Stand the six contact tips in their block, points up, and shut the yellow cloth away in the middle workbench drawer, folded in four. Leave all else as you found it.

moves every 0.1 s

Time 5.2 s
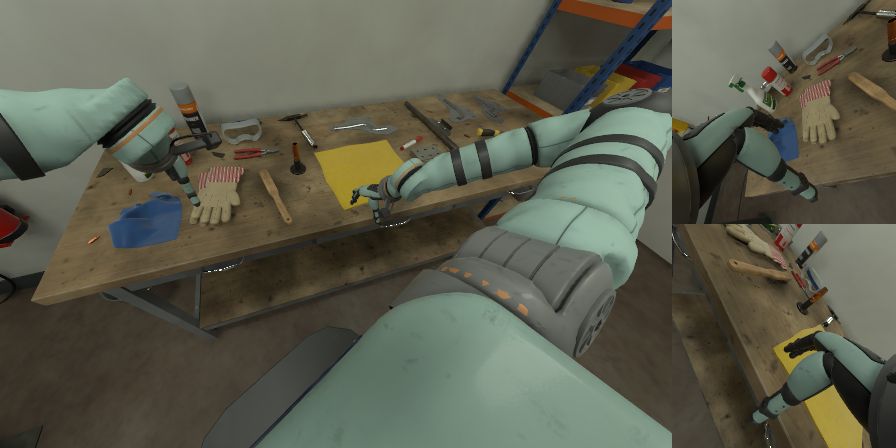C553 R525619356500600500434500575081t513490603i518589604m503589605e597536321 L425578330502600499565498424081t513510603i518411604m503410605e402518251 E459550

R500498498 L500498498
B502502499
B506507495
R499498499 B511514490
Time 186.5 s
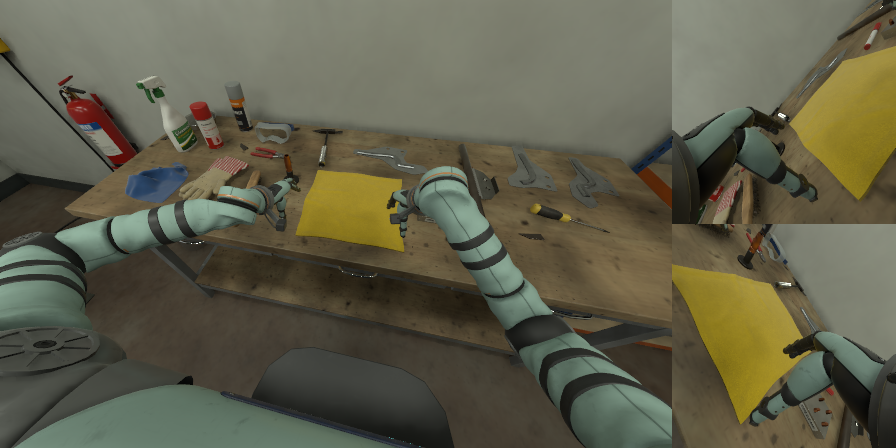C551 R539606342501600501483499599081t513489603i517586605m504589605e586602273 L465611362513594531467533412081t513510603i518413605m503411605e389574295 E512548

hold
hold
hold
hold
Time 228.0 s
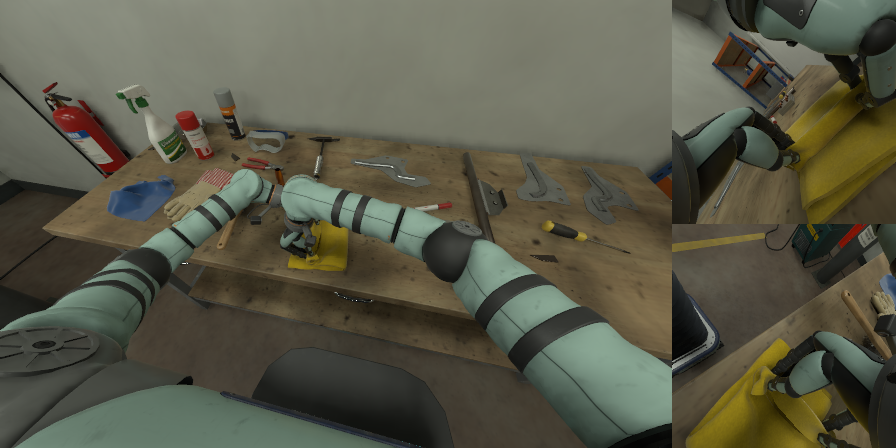C551 R477623328541591498409542504003t512526605i518541605m502541604e542571294 L482626358541591497409541505003t514470605i518455606m506456607e406593297 E512548

R500496499t503523491i499490495m502498498e498493502 L500496499t501479491i498513494m498507495
R498494499t502506497i500508500m502510500e497490503 L499495499t500497497i499496499m498493498
R497491499t501494499i500518501m501517501e495490502 L497493499t499510500i500485500m498486500
R495487499500500502500t501491500i499519500m501518501e497487503 L496489499501500502500t500513500i501484499m499486498
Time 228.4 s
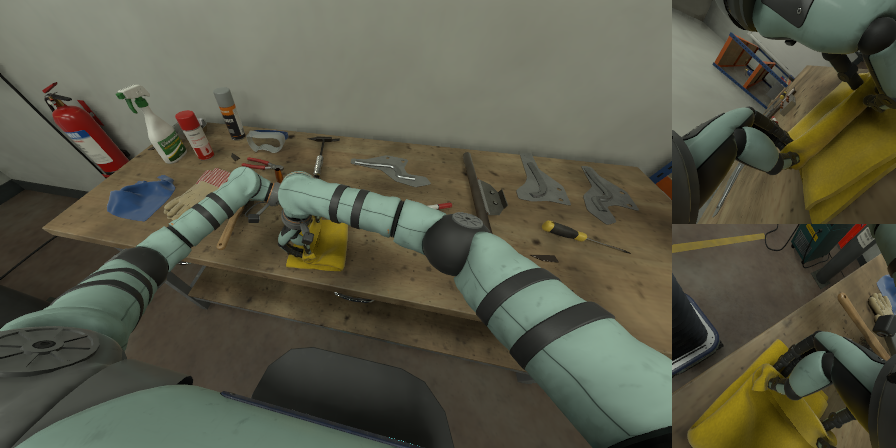C551 R476620329541591498409541504015t513525604i518552606m503553605e542568295 L481624358540592497409540505015t513474604i518446606m504446607e405593297 E512548

R494483499500500504500t500488500i499516499m501513500e501484505 L496484499501500504500t500514500i501487498m499488498
R496481499500500505500t500494500i500506499m500505500e505484505 L496482499500500505500t500507500i500496499m500495499e492484507
R497481499500500506500t500498500i500501500e507485505 L497481500500500506500t500502500m500499500
R499488499500500504500t500501500e504491502 L498487499500500504500t500499500
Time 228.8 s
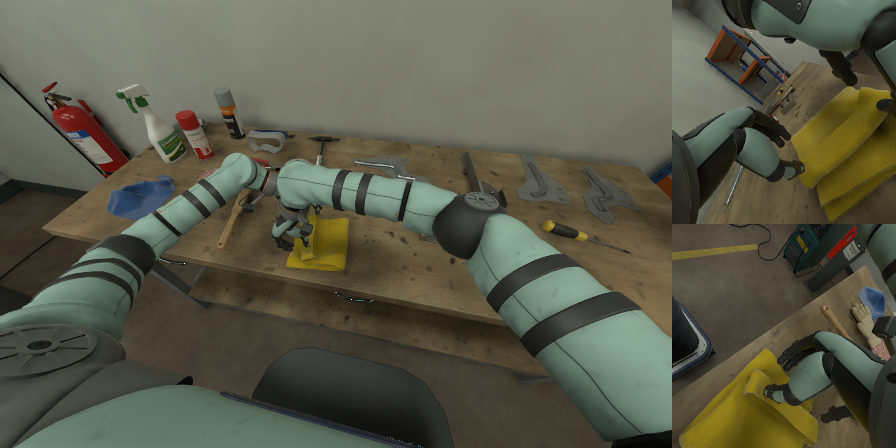C552 R474613329534594498406534505032t513517604i518562605m503561605e544560297 L479617358533594498406533505032t513483604i518438605m503439605e401586300 E512548

L500495498i500501500
R501497499i500499500
hold
R503498498500500501500
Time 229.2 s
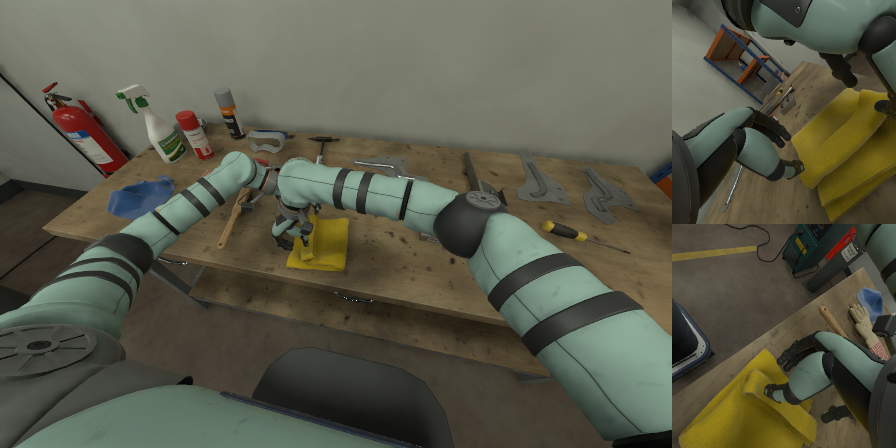C551 R474613329534594498406534504030t513518604i518561605m503561605e544560297 L479617358533594498406533505031t513482604i518439605m503439605e401585300 E512548

R514498497501500505500 L503497495500500498500
R526498495501500509500 L505496490500500496500
R531497494500500511500 L506496488500500496500
R530498495500500512500 L508495487500500496500
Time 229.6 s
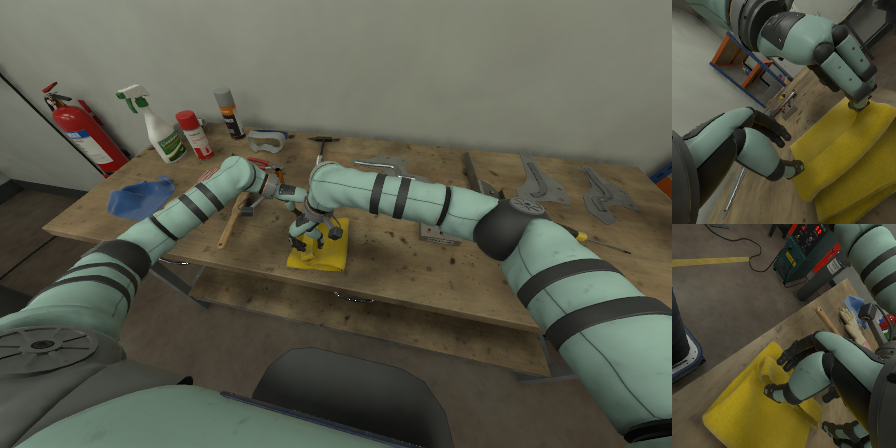C551 R484613327520598499402520505030t513518604i518561605m503561605e560563297 L480616354538593498407538505030t513482604i518439605m503439605e399587298 E512548

R525504496500500511500 L515498483500500497500
R523510496500500511500 L521503479500500498500
R523510496500500511500 L522504479
R523511496500500510500 L521504480500500499500
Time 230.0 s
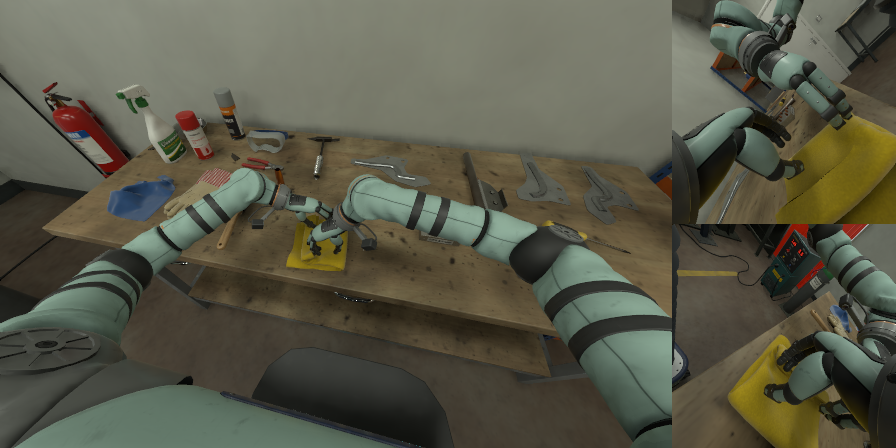C551 R495617326503600500400503505030t513518604i518561605m503561605e577572292 L489617346540592498409540505030t513482604i518439605m503439605e400590295 E512548

R516516498500500506500 L518511485
R508521499 L512517491
R503519499 L505517496
R501514498 L500514498
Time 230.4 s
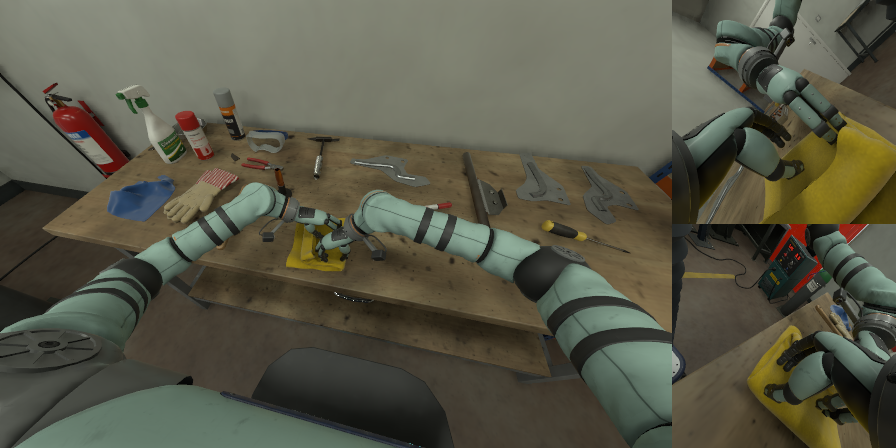C551 R498626326500600500400500505030t513518604i518561605m503561605e580579288 L493625343540591498409541505030t513482604i518439605m503439605e402595293 E512548

L493507499
R501501498 L487501499
L484499499
L484498499
